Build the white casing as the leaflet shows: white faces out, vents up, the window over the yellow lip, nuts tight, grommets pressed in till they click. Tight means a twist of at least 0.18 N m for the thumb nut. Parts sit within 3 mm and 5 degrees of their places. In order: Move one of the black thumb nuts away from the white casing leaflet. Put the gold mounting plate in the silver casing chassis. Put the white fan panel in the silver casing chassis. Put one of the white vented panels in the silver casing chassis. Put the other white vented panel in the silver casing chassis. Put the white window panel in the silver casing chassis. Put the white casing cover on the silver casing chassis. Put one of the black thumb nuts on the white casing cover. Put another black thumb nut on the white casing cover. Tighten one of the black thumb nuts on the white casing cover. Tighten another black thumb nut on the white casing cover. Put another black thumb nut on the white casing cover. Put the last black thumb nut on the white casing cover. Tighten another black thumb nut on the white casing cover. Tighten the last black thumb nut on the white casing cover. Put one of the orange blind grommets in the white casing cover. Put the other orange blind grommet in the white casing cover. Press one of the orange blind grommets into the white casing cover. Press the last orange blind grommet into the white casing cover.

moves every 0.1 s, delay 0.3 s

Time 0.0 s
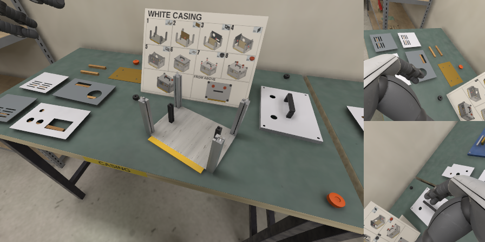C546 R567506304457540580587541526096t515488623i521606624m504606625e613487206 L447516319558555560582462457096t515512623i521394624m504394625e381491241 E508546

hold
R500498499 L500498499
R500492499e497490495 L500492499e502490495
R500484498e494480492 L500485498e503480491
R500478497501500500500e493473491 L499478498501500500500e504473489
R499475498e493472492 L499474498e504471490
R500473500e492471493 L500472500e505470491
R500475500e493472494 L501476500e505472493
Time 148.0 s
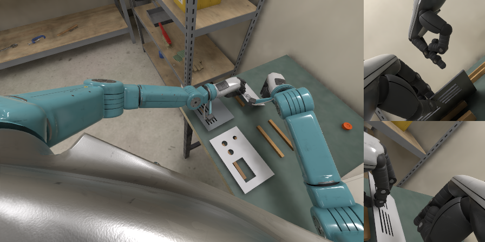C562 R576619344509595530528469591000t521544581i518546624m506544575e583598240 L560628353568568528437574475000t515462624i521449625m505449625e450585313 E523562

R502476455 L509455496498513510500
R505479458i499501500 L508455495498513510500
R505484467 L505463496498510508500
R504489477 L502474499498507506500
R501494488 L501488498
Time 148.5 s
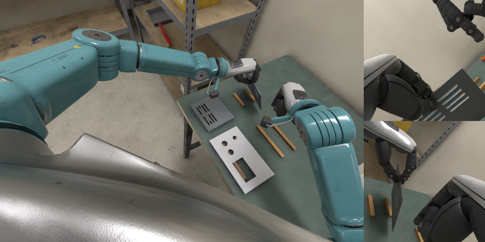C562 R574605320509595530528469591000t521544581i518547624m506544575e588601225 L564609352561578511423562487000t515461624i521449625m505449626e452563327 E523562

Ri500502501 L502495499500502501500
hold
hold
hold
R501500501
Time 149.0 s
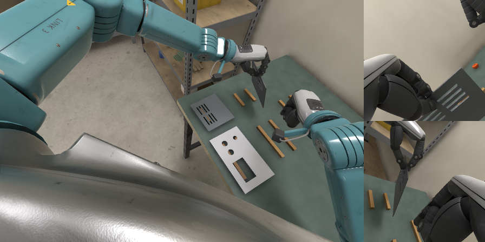C562 R575601311509595529528469591000t521544581i518546624m506544575e591601218 L565601351556583504417556494000t515461624i521449625m505449626e459540332 E523562

hold
L502500500
hold
hold
hold
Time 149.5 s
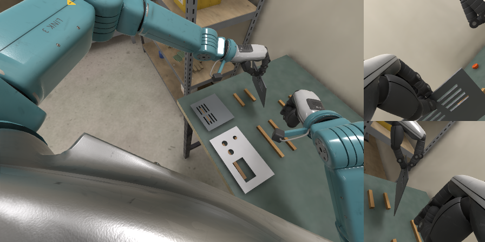C562 R576601311509595529528469591000t521544581i518547624m506544575e591601218 L565600351556583504418556494000t515461624i521449625m505449626e459540332 E523562

R502487501 L500491501500499500500
R504473500 L500483502499498500500
R509465500501500500500e512489520 L500478505499494501500
R513463500502499499500 L499476505498492501500
R518466499503499499500 L497477505497490501500
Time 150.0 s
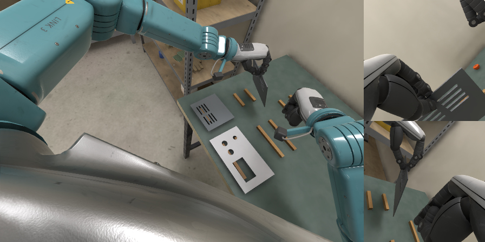C562 R576597311509595529528469591000t521544581i518547624m506544575e591600220 L566598351556583505418556493000t515461624i521449625m505449626e459540332 E523562

R522474499503499499500 L495481510498487501500
R525481499503499499500 L493485517498484502500
R528487499503499499500 L494485518497482502500
R530491499504499499500 L495488516496482501500
R530494499504498499500 L495490515497481501500
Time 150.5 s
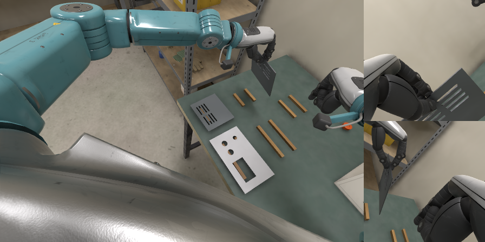C562 R585581311510594534526465590000t521544581i518547624m506544575e599594226 L564588355552585511419553476000t515461624i521449625m505449626e449552331 E523562

R529494499504499499500 L494491514497481502500
R529495499505499499500 L495491514497482502500
R529495499505499499500 L495492515497482502500
R529495498504499499500 L495491515497482502500
R529494499504499499500 L495491514496482502500
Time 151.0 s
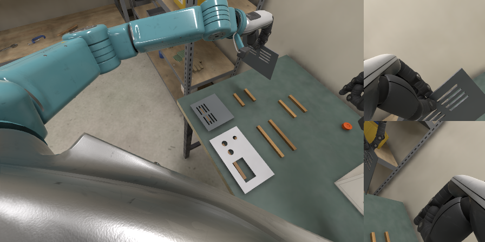C562 R600576311511591540523459588000t521544581i518547624m506544575e605590219 L560582364544587522430548447000t515461624i521449625m505449626e451561328 E523562

R528495499504499499500 L495492514497483502500
R525496499504499499500 L496493512497485502500
R519497499 L497494509498488501500
R512497499502500499500 L498496505499492501500
R506498500 L499498503
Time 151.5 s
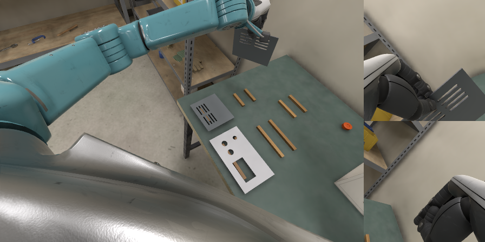C562 R615574311511587547520452585000t521544581i518547624m506544575e610587210 L557578372532590528449542424000t515461624i521449625m505449626e457561327 E523562

L500499501
hold
Li499508497
B500499500
B498497499
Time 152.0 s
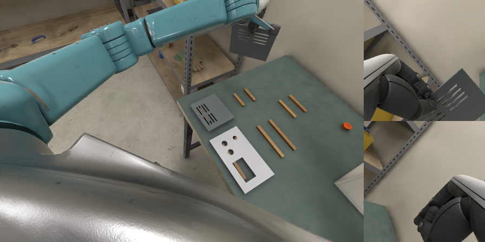C562 R620573311512586549520449584000t521544581i518547624m506544575e611586208 L556577374529591530457540419000t515461624i521449625m505449626e461559327 E523562

B494492497
B489487495
B485481493
B482476492
B479472490
